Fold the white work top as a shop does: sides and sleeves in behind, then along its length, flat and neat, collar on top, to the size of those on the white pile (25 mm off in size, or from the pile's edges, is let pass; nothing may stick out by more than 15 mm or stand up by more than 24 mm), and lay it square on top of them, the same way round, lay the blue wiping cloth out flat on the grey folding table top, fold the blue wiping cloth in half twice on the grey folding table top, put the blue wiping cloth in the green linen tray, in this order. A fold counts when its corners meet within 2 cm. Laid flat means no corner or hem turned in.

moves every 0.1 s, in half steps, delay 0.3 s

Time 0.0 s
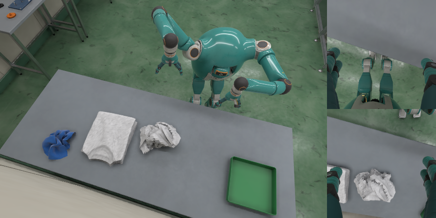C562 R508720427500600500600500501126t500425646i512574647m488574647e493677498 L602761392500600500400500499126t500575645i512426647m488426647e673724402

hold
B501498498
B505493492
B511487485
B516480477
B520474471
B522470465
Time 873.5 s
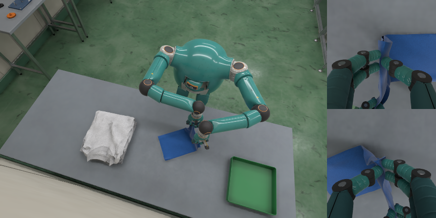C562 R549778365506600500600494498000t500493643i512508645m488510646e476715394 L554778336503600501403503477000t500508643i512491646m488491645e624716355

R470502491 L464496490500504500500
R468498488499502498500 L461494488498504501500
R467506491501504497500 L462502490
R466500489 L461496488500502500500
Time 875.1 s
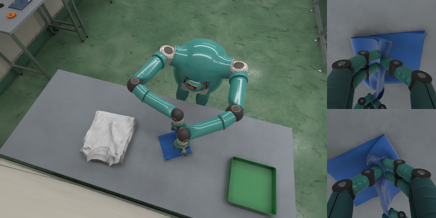C562 R525785357513599499599487493000t500493643i512508645m488510646e458721403 L525783328503600501401503486000t500508643i512492646m488491645e592721357

R476524492499500496500 L473530492498502501500
R477524494499500496500 L473532492497504499500
R478524496499500496500 L474532493
R479522495499500496500 L477530494
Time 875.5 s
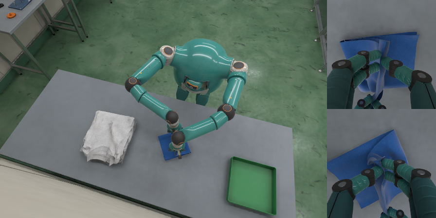C562 R519790355516599499598484492000t500493643i512508645m488510646e454724405 L519789326503600502401504489000t500508643i512492646m488491645e582725361

R484520494 L481524493
R488516496499500498500 L487518495
hold
L497502499
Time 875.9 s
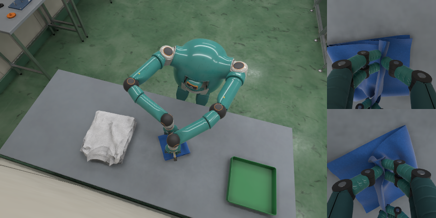C562 R514795354519598499598480492000t500493643i512508645m488510646e451728408 L513795325504600501401504491000t500508643i512492646m488491645e573731366

R500500500
hold
hold
hold
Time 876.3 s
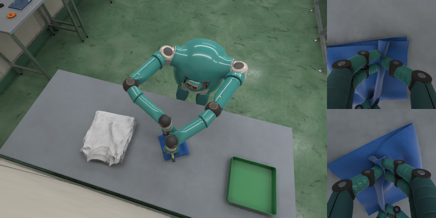C562 R513797353520598498598480493000t500493643i512508645m488510646e450729408 L511798324504600500401504490000t500508643i512492646m488491645e569733369

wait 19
R497500499501500502500t500508497i500494498m500492497
R494500499501498504500t500501499i500499499m500497498 L499502498
R494502499500498507500t500494501i500504501m500502500 L497502499501498502500
R493502500500498507500t500491502i500506501m500504501 L497502499e497504499
R492502498500498507500t500489502i500508501m500507501 L497502499500498500500
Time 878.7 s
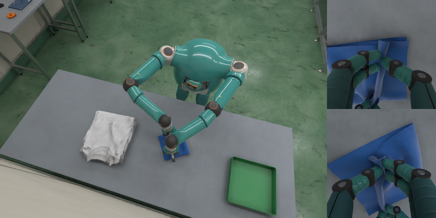C562 R512797353520598499598480492000t500493643i512508645m488510646e450729408 L511798324504600500401504490000t500508643i512492646m488491645e569732369

R489502498500496507500t500493501 L497502499500498500500
R488502496500494507500t500495500i500505500m500505500 L494500499498496501500
R486504497501492509500t500497500i500504500m500504500 L494502499499496503500
R484504498501492509500t500497500i500503500 L496504501
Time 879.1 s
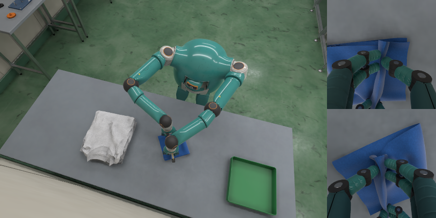C562 R511797353515599499599485494012t500485645i512514646m488514647e451728407 L511798324503600501401503489000t500508643i512491646m488491645e568733369

R483504497500494507500i500502500m500502500 L496504501501498502500
R481504496500494507500 L494504499501496502500
R478502496500492507500i500501500m500501500 L494502499498496501500
R476502497500490507500 L494502499498496501500
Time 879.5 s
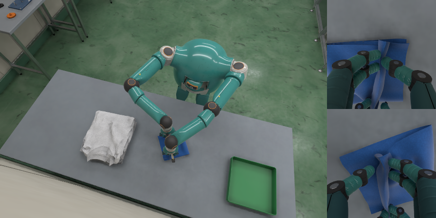C562 R508798352509600500600491499022t500480645i512519646m488519647e452728407 L510799324502600500401502487000t500508643i512492646m488491645e567734370

R474502498499492506500 L496504498499496503500
R474502498499492506500 L494504499501496502500
R475502495501492504500t500499500i500501500 L494504499500494500500
R475500495501492504500 L494504502498496501500
